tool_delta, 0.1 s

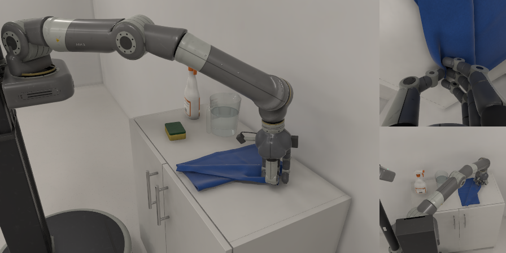R 252 550 748, 15 99 5, 36 -10 93, 1, tips 0 -7 170, 30 8 173, 0 17 176, -30 7 174. Camera 573, 0 45 89, 100 0 0

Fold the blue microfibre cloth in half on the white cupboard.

R500501502500500500499t500511496i500498501m500487497r500497500
